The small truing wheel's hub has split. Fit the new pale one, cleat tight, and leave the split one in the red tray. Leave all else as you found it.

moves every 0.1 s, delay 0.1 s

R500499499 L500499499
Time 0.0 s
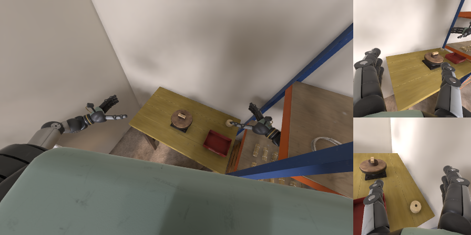C560 R596649337445523580576476560126t500425645i523574647m500574647r477574647e608623211 L417646349582511557557500418126t500576645i523426647m500426647r477426647e374606237

R504500494500502500500t500503500i500496500m500496500r500496500
R510502487501504500500t500507500i500493500m500493500r500493500
R517505476503508501500t500510500i500490500m500490500r500490500
R526507466504513502500t500510500i500490500m500490500r500490500
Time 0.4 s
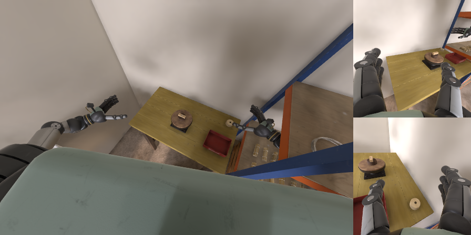C560 R599650334449523583579475556121t500429646i523568647m500568647r477568647e607623207 L416646349582511557557500418126t500576645i523426647m500426647r477426647e374606237

R533509459505515503500t500509499i500490499m500490499r500490499
R537510456507516504500t500507499i500490499m500490499r500490499
R537511454508516505500t500506500i500489500m500489500r500489500
R535512453508515507500t500506500i500489500m500489500r500489500
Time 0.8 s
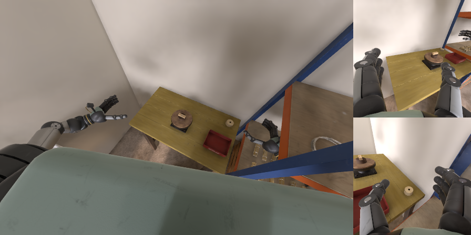C560 R614654316468513594591476534098t500440645i523555646m500555646r477555646e596623192 L416646349582511557557500418126t500576645i523426647m500426647r477426647e374606238

R531511450506514508500t500508500i500494500m500494500r500494500
R526509447504512509500t500509500i500495500m500495500r500495500
R521508444501510510500t500509500
R516507442498509511500t500501500i500497500m500497500r500497500
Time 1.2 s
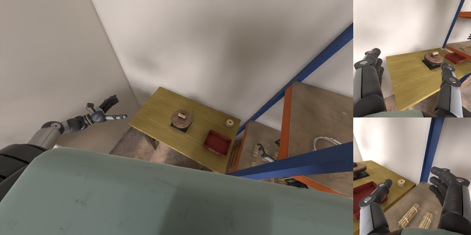C560 R627658294486503599598486514082t500447645i523547646m500547646r477547646e584622180 L416646349582511557557500418126t500576645i523426647m500426647r477426647e374606238

R510505441495508512500t500512500i500491500m500491500r500491500
R505503441493507513500t500500499i500499500m500499500r500499500
R502502442492506513500t500503499
R500503444491506513500i500504500m500504500r500504500
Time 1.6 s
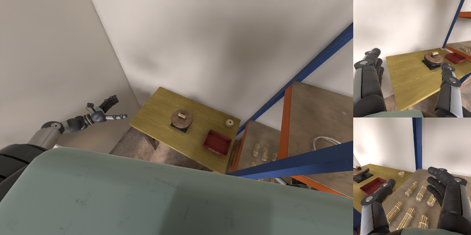C560 R631660268497511599600505502071t500453645i523542647m500542647r477542647e574615168 L416646349582511557557500418126t500576645i523426647m500426647r477426647e374606238

R500503454492506511500t500501500
R500502469494504507500
R501501483497502504500
R501500494
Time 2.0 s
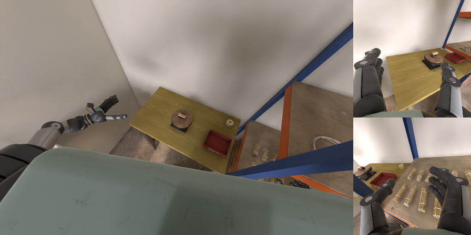C560 R631662251502521598598518494074t500453645i523545647m500545647r477545647e567607160 L417646349582511557557500418126t500576645i523426647m500426647r477426647e374606238

hold
hold
hold
B501503495
B504511483
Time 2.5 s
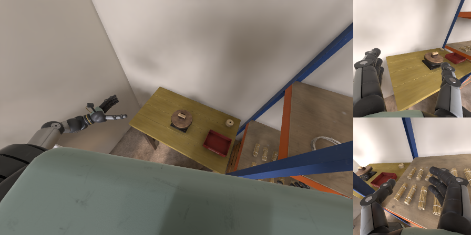C560 R631661250502521598598519494074t500453645i523545647m500545647r477545647e567606159 L417646349582511557557500418126t500576645i523426647m500426647r477426647e374606238

B508522467
B512531453
B515538442
B518542435
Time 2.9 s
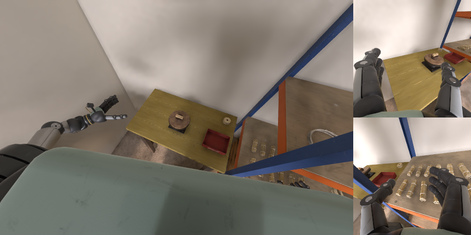C559 R630662250502521598598520494074t500453645i523545647m500545647r477545647e565607160 L416645350581511557557500418126t500576645i523426647m500426647r477426647e373606239

B518543434
B518542435
B515537441
B512530452
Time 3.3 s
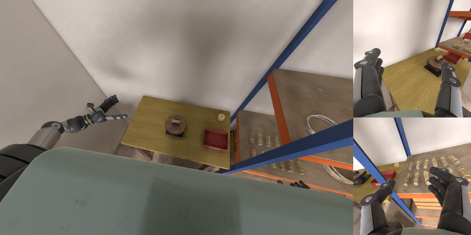C560 R631661250502521598598519494074t500453645i523545647m500545647r477545647e567606159 L417646349582511557557500418126t500576645i523426647m500426647r477426647e375606238

B509521466
B505511482
hold
hold
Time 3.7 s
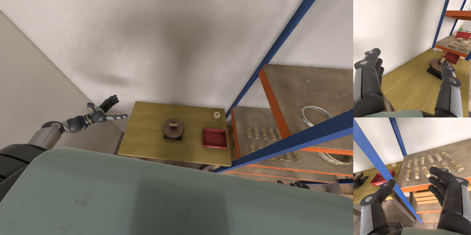C560 R632661249502521598598519493074t500453645i523545647m500545647r477545647e569606158 L418646349582511557557499418126t500576645i523426647m500426647r477426647e376606237

hold
hold
hold
hold
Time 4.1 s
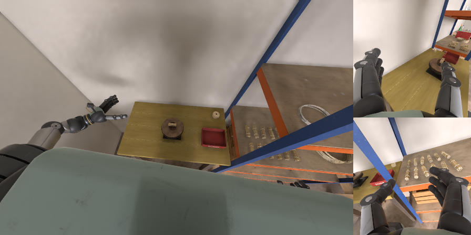C560 R631662250502521598598519494074t500453645i523545647m500545647r477545647e566607160 L416646349582511557557500418126t500576645i523426647m500426647r477426647e373606239

hold
hold
R500501499 L502499499501500501500
R493502500499497498500 L506500500505501507500t500496500i500504500m500504500r500504500
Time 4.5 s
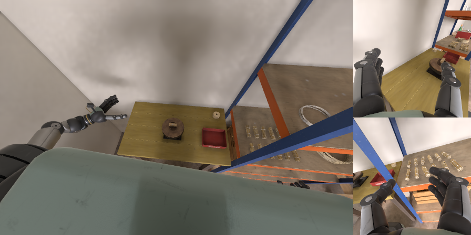C560 R631661250502521598598519494074t500453645i523545647m500545647r477545647e567606159 L417646349582511557557500418126t500576645i523426647m500426647r477426647e374606238

R482505501497493496500 L512502500510503515500t500493500i500508500m500508500r500508500
R469509502495487493500 L521504500517506526500t500490500i500510500m500510500r500510500
R459512502495482490500e505493496 L528505501524509535500t500489500i500510500m500510500r500510500
R451515502496479489500e505499500 L532504501527513539500t500491500i500510500m500510500r500510500
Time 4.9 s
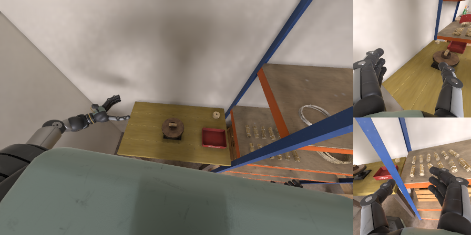C560 R623664250493526596599513504074t500453645i523545647m500545647r477545647e568604157 L422647349581521555550525417117t500569645i523434647m500434647r477434647e372603237

R446516504498476489500e507501502 L534505500527517541500t500492500i500511500m500511500r500511500
R444516504500475489500e514499501 L534505499526520541500t500494500i500511500m500511500r500511500
R443515504503474490500e519498502 L535505499525523540500t500494500i500511500m500511500r500511500
R445514508504476491500e518501505 L535505498523526538500t500493500i500511500m500511500r500511500
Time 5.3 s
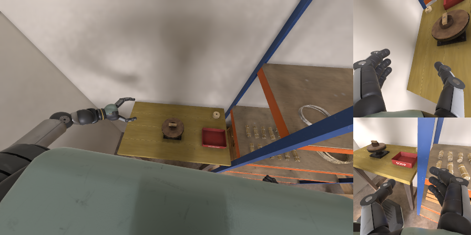C560 R599671252466532589593496537074t500453645i523545647m500545647r477545647e571603157 L436650350573547550499574433095t500559646i523447647m500447647r477447647e366593243

R447512514504479493500 L534504498521528536500t500492499i500511500m500511500r500511500e496487538
R452508522503484494500 L531504497519529533500t500491499i500512500m500512500r500512500e505503536
R458505527502488494500 L529505497516529531500t500491500i500512500m500512500r500512500e512514535
R463501532500491494500 L528505496514530529500t500490500i500512500m500512500r500512500e518519538
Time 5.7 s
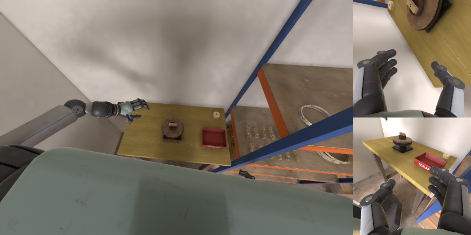C560 R575676257444532576576483563074t500453645i523545647m500545647r477545647e575606160 L450653348560569541436572474074t500551645i523460647m500460647r477460647e364588259

R467498539498494494500 L530504495512532527500t500490500i500505500m500505500r500505500
R471496545496498493500 L532504495510535527500t500490500i500505500m500505500r500505500
R474492549493502493500 L535503494509539528500t500490500
R478490550492504493500 L535503493508540526500t500489500
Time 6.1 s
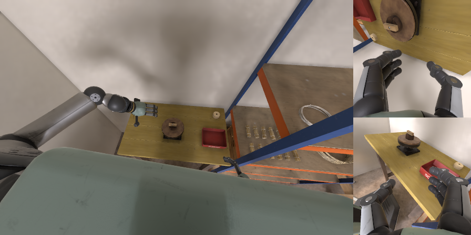C560 R559676274441540570568478570074t500453645i523545647m500545647r477545647e572613166 L463656346544584530411538525054t500541645i523469647m500469647r477469647e375598277

R484490545493506493500 L531502493505536522500t500495499i500504499m500504499r500504499e543505552
R488490538494506494500e495515519 L527502492503531518500t500499500i500501500m500501500r500501500e533484551
R489490535494506495500e498516521 L525502491501530516500t500498500e528467553
R489490537494507494500 L525503490500532515500t500495499i500502500m500502500r500502500e533460553
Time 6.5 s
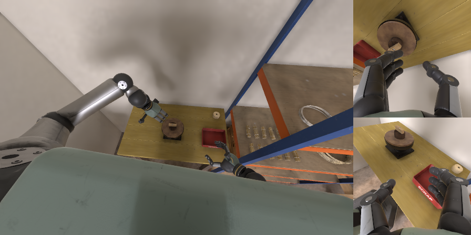C560 R551672294450553569571479567074t500453645i523545647m500545647r477545647e568622174 L476658343527594519431505573043t500533645i523473646m500473646r477473646e392599300

R489489541493508494500 L527503490498534516500t500486496i500507498m500507498r500507498e542459551
R489489545493509493500 L527507490497536516500t500498500i500499500m500499500r500499500e552462545
R487488549493510492500 L530512490495539515500t500501501e559464538
R488489543494509493500 L524517491495532512500i500496501m500496501r500496501e553472527
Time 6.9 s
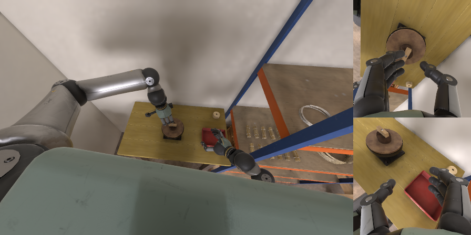C560 R547668313464564568577479561074t500453645i523545647m500545647r477545647e563631189 L488660339511599507477495597032t500526643i523476646m500476646r477476646e410582321

R491491531496507495500 L513519495497518506500e534484514
R494494517498504497500 L504515496498508502500e516495505
L501506497e505499501
R499499499 Le502501500
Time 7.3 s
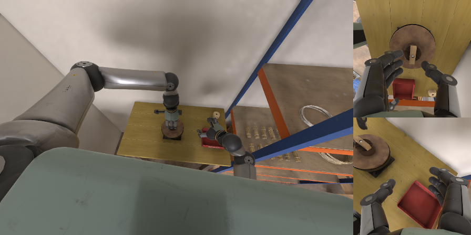C560 R543665327476571567581477554074t500453645i523545647m500545647r477545647e555636202 L494668336500600500510500600039t500529645i523472647m500472647r477472647e425573328

hold
hold
hold
hold
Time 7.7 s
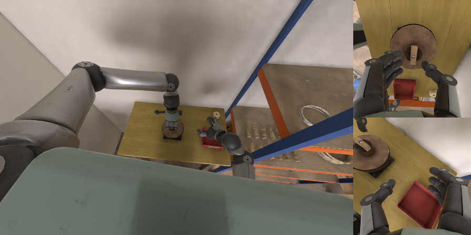C560 R543665328476571567581476554074t500453645i523545647m500545647r477545647e555637203 L494668336500600500510500600039t500529645i523472647m500472647r477472647e426574329

hold
hold
L495507500t500496500i500504500m500504500r500504500e500496501
L492516502499500500500t500495500i500505500m500505500r500505500e500496501
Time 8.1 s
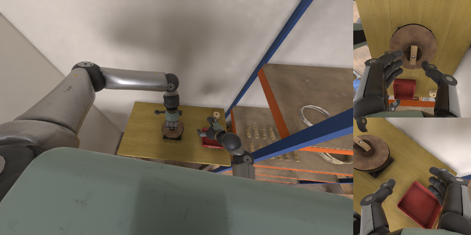C560 R543665328476570567581476554074t500453645i523545647m500545647r477545647e555636203 L494669336500600500510500600039t500529645i523472647m500472647r477472647e426574329

L494516502t500495500i500505500m500505500r500505500e501501500
L498512500t500495500i500505500m500505500r500505500
L499508499500500500500t500495500i500505500m500505500r500505500
L500503499t500495500i500505500m500505500r500505500
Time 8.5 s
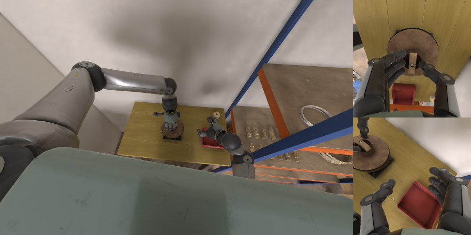C560 R543665328476571567581476554074t500453645i523545647m500545647r477545647e555636202 L492675337500600498510502600028t500524645i523478647m500478647r477478647e426574329

Lt500495500i500505500m500505500r500505500
L500500499t500495500i500505500m500505500r500505500
Lt500495500i500505500m500505500r500505500
Lt500495500i500505500m500505500r500505500
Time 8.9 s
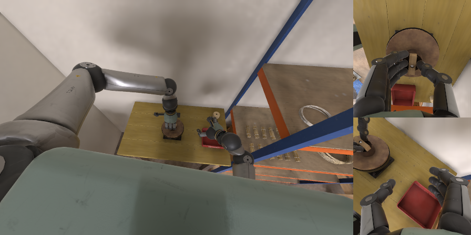C560 R543665328476570567581476554074t500453645i523545647m500545647r477545647e555636203 L492676337500600498510502600016t500518645i523484647m500484647r477484647e426574329

Lt500495500i500505500m500505500r500505500
Lt500500499i500503500m500501500r500501500
Lt500489495i500505497m500506497r500506497
Lt500478489i500511495m500512495r500512495
Lt500470483i500515493m500516493r500516493
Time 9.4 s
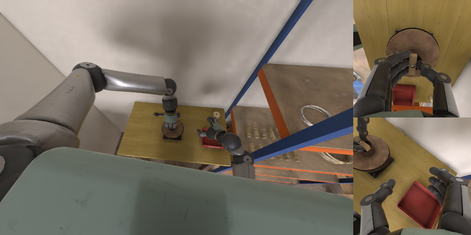C560 R543665328476570567581476554074t500453645i523545647m500545647r477545647e555636203 L492676337500600498510502600012t500516645i523488647m500487647r477487647e426574329

L500499499t500471484
hold
L500499498500498500500m500516493r500516493
L500499498500488500500
L500499498500475500500
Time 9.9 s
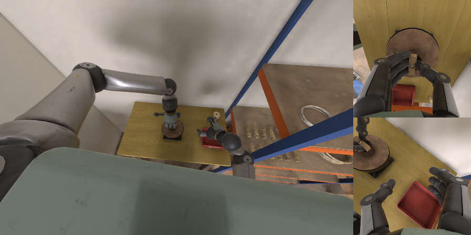C560 R543665328476570567581476554074t500453645i523545647m500545647r477545647e555636202 L492676337500600498506502600010t500515644i523489646m500487646r477487647e426574328

L500499497500462500500e500499500
L501499497501452500500
L501499497501448500500e500503499
L502499498500449500500e501498501
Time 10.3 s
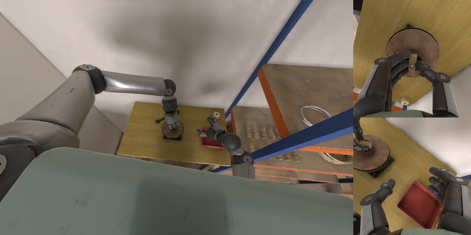C560 R543665328476570567581476554074t500453645i523545647m500545647r477545647e555636203 L492676336501600499449502586010t500515644i523489646m500487646r477487646e425576328

L501499499500458500500
L501499499500469500500
L500499500500482500500
hold
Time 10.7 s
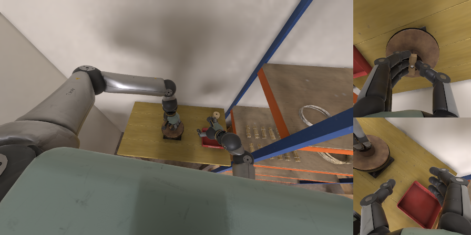C560 R543665328476570567581476554074t500453645i523545647m500545647r477545647e555637203 L493676336502600499411502545010t500515644i523488646m500487646r477487646e425577328

hold
L499499500500499500500t500479490i500511496m500512495r500513495
L499499500500498500500t500493498i500504499m500504499r500504499
Lt500501500i500499500m500499500r500499500
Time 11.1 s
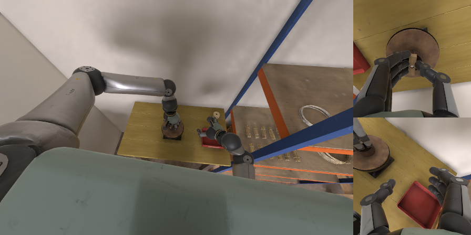C560 R543665328476570567581476554074t500453645i523545647m500545647r477545647e555637203 L493676336502600499409502542010t500515644i523488646m500487646r477487646e424577328

hold
L500499500
L502499500501500501500t500501499i500500499m500500499r500500499
L504499500t500503500i500498500m500498500r500498500
L505499499t500507500i500492500m500492500r500492500
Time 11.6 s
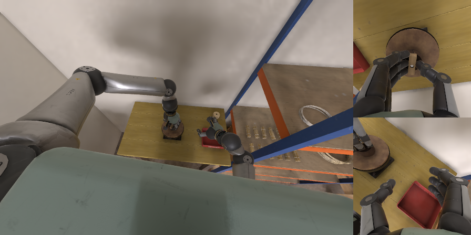C560 R543665328476570567581476554074t500453645i523545647m500545647r477545647e555637203 L493676336501600499409502541014t500517645i523486647m500485647r477485647e425577328

L506498499500500501500t500512500i500488500m500489500r500490500e510493504
L506498497t500516499i500487500m500488500r500488500e512490505
L505499488501501501500t500517499i500487500m500488500r500488500e507493503
L504500478500503500500t500510500i500490500m500490500r500490500e505499501
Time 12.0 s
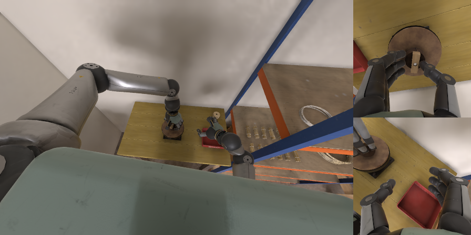C560 R543665328476570567581476554074t500453645i523545647m500545647r477545647e555636203 L495676336500600500409500541034t500528645i523476646m500476647r477476647e429575329

L509499476500503500500t500503501m500494500e509501501
L517499481500503500500
L524499492500504500500
L525499505500504500500t500496500
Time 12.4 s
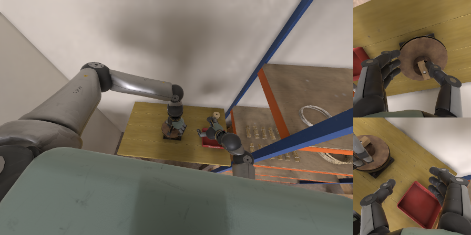C560 R543665328476570567581476554074t500453645i523545647m500545647r477545647e555636203 L500676327500600500411500545054t500539645i523466646m500467647r477466647e433575330

L517499518500503500500t500495500
L506499526500503500500
L492499525500503500500
L480499518500503499500
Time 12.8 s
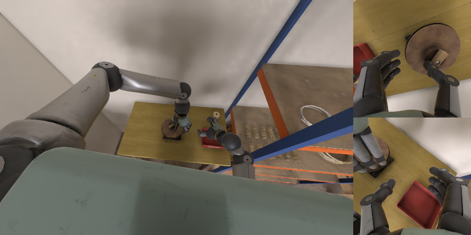C560 R543665328476570567581476554074t500453645i523545647m500545647r477545647e554637203 L506676334499600500413500549049t500533645i523466646m500467647r477466647e440575330

R498499499 L473499504501504499500t500502500
L472499491501504500500t500504500
L481499479500503500500t500505500
L492499471500503500500e493500499
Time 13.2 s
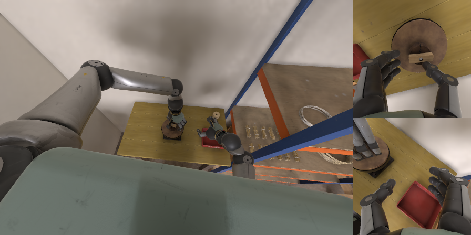C560 R543665327476571567581476554074t500453645i523545647m500545647r477545647e555636202 L497676336500600501416500554048t500533645i523466646m500467647r477466647e431573329

L506500471500503501500t500502500
L518499479500503500500
L524499491499503500500
L524500505499504500500t500497499
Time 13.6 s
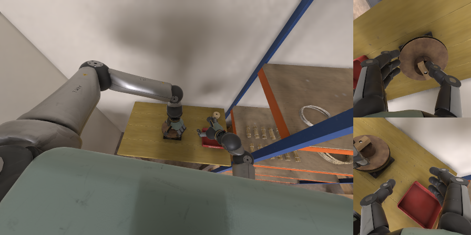C560 R543665328476570567581476554074t500453645i523545647m500545647r477545647e555636203 L499676326500600501418500558054t500539645i523466646m500467647r477466647e433574330

L517500518500504500500
L507499526501503500500t500497499
L492498525500503500500t500499500
L481499518500504500500
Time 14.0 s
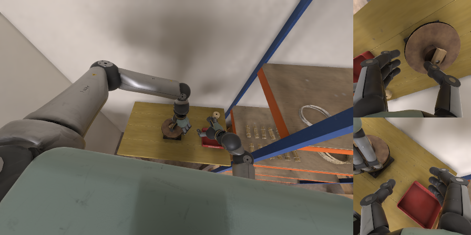C560 R543665328476570567581476554074t500453645i523545647m500545647r477545647e554637203 L506676332500600500421500562050t500534644i523466646m500467647r477466647e439574331

L474500505501504500500t500503501
L473500491500503500500
L480499479500503500500t500504501
L491499471500503500500t500503501e491499499
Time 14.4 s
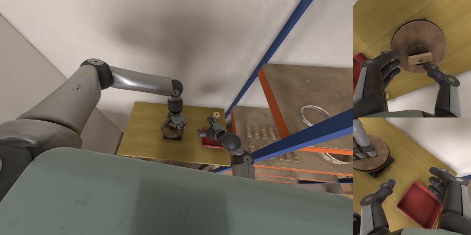C560 R543665327476570567581476554074t500453645i523545647m500545647r477545647e555636202 L497676335500600500425500566050t500534644i523466646m500467647r477466647e431572330

L505500471500503500500
L516500479500503500500
L523499492500503500500t500498500
L525499505500503500500t500497500
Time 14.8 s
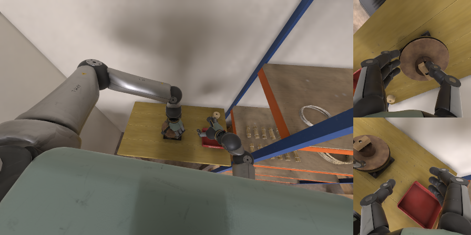C560 R543665328476570567581476554074t500453645i523545647m500545647r477545647e555636203 L498676325500600500428500570055t500539645i523466646m500467647r477466647e432573330

L519499517500503500500t500496500
L509498525500504500500
L494499525500504500500
L482499519500503499500t500501499
